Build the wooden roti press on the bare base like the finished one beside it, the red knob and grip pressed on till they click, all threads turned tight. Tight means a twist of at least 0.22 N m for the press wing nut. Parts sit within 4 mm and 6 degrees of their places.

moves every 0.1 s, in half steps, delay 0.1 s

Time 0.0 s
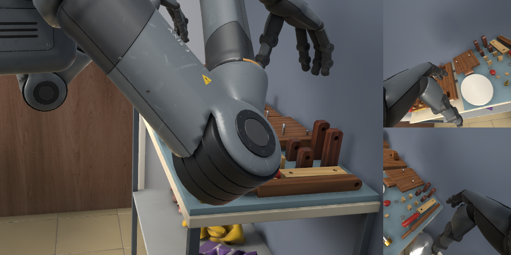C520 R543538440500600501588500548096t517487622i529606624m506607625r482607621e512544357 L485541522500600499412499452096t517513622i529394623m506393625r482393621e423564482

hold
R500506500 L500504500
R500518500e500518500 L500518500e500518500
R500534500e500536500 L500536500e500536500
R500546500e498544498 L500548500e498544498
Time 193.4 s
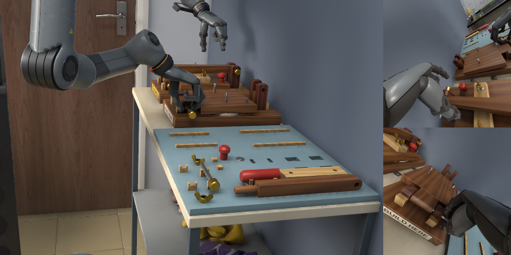C520 R502593556513599504596486523018t517530624i525564624m506565624r487541565e433549468 L524566646515598486428520566056t517503624i528405625m506456575r487459566e420498650

R500472465m500497500
R500482451m500495499
R501496441m500495499
R502502437500502500500
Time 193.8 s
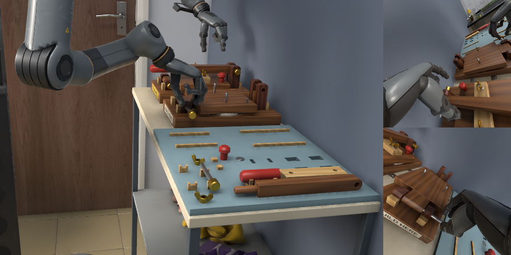C520 R502588550513599504596486523018t517530624i525564624m506566625r487540567e430548463 L524567646515598486428520566056t517503624i528405625m506456575r487459566e420498650

R504506439
R503524457e494484462
R500540476
R499540492
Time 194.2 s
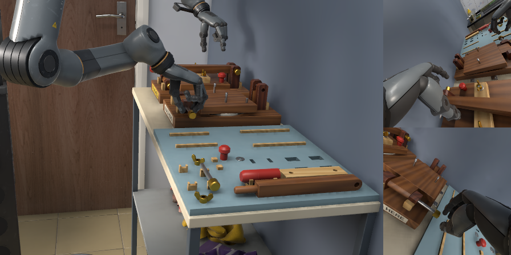C520 R502590538513599504596486523017t517530624i525564624m506564624r487540567e427544453 L524566646515598486428520566056t517503624i528405625m506456575r487459566e420498650

R497528505
R496512515
R497500517
R497492517
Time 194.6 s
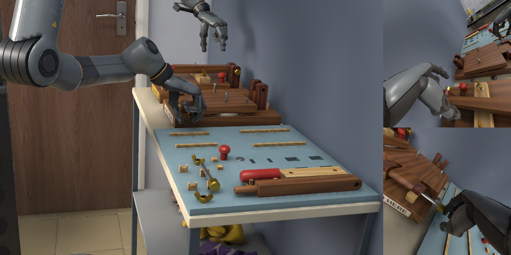C520 R502596538513599504596486523017t517530624i525564624m506564624r487540567e427544454 L524567646515598486428520566056t517503624i528405625m506456575r487459566e420498650

R496490515
hold
hold
R500498500i500500501
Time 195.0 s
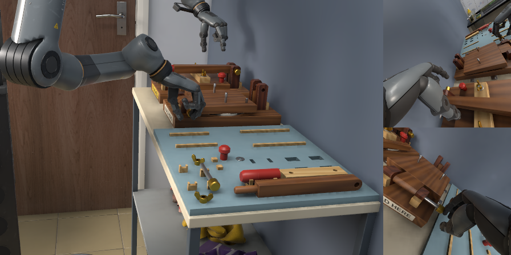C520 R501595541513599504596486523017t517530624i525564624m506564624r487540567e427545456 L524567646515598486428520566056t517503624i528405625m506456575r487459566e420498650

hold
R498500502
R499500504
R497498509
R496498511
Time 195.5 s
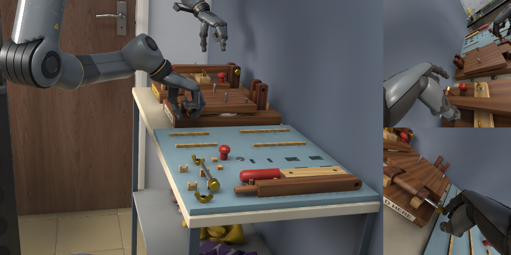C520 R501595542513599504596486523017t517530624i525564625m506564624r487540567e427545456 L524567646515598486428520566056t517503624i528405625m506456575r487459566e420498650

R496500511i500499499
R498500511
R498500511
R498500511
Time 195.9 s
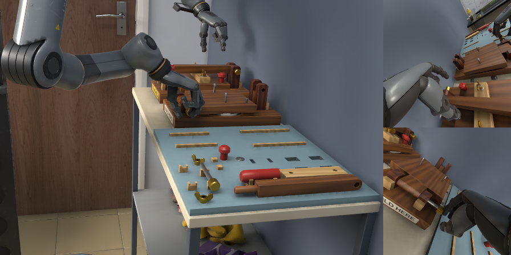C520 R501594544513599504596486523017t517530624i525563624m506564624r487540567e427546458 L524567646515598486428520566056t517503624i528405625m506456575r487459566e420498650

R498500511i500501500
R498500511
R496500511
R496498511
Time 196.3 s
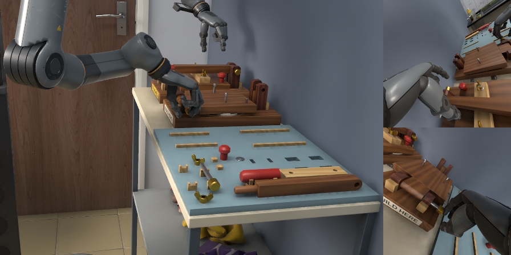C520 R500595546513599504596486523017t517530624i525563624m506564624r487540567e428546460 L524567646515598486428520566056t517503624i528405625m506456575r487459566e420498650

R498498511
R498500511
R498500511
R498500511
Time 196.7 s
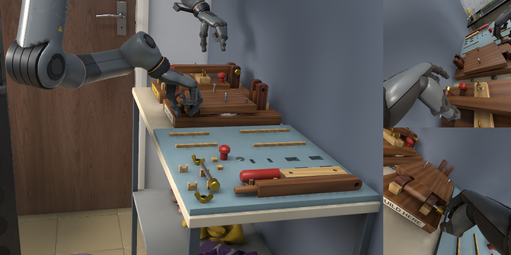C520 R499594549513599504596486522017t517530624i525564624m506564624r487540567e428547462 L524567646515598486428520566056t517503624i528405625m506456575r487459566e420498650

R498500511
R496500511
R498500511i500500501
R499500506
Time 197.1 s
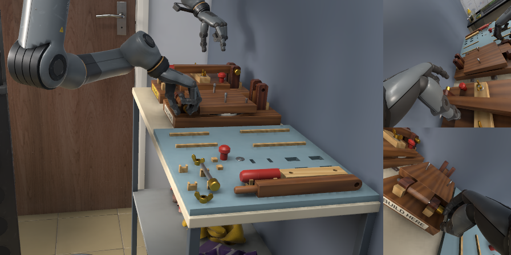C520 R499594551513599504596486523017t517530624i525564624m506564624r487540567e428548464 L524567646515598486428520566056t517503624i528405625m506456575r487459566e420498650

hold
R500500500
hold
R502500498500498500500
R507494483500494500500i500500499e511496478
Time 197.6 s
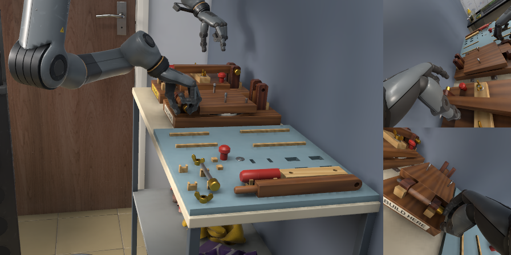C520 R499594551513599504596486523017t517530624i525564625m506564624r487540567e428548464 L524567646515598486428520566056t517503624i528405625m506456575r487459566e420498650

R517488465498490500500t500498500i500503499m500502500e516492459
R531482442496476503500t500492500i501508499m500508500e528480433
R544478424494462503500t500487500i501513500m500513500e547466405
R556472410494452503500t500483500i502516500m500517500e570444383
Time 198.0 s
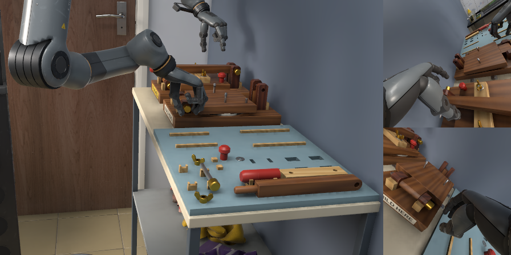C520 R504592542512599504592488536026t517526624i525568624m506568624r487540567e432546456 L524566646515598486428520566056t517503624i528405625m506456575r487459566e420498650

R565468402495446505500t500483500i502516500m500516500e589414374
R569464402495444505500i501511500m500511500e604382378
R569466402495444505500
R570468406493446505500
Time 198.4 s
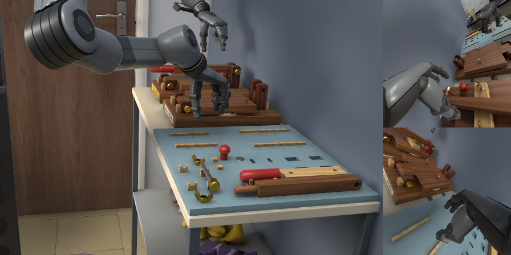C520 R517585522508600503570492571061t517508624i527586624m506586624r487540567e450528430 L524566645515598486428520566056t517503624i528405625m506456575r487459566e420498650

R573466415495450505500
R568472430494462503500
R558478444496472503500
R551484451496476503500
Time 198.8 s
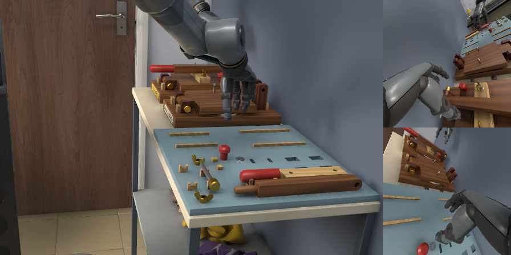C520 R530579506505600502542497591063t517507624i527586624m506587624r487540567e472493418 L524567646515598486428520566056t517503624i528405625m506456575r487459566e420498650

R553484451494476503500e535446515
R555482451494472503500e520488513 Le500498500
R559480452497468505500
R567480449497464505500
